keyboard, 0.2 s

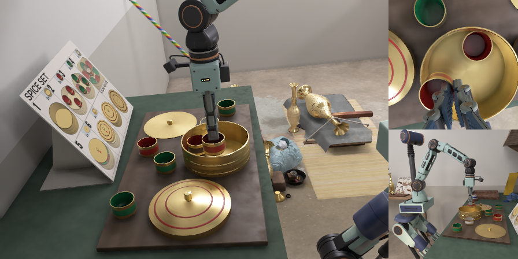R -12 457 776, 0 100 0, 5 0 100, 5. Camera 567, -6 50 86, 99 12 0

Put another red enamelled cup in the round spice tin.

> a1 f18 s2 x5
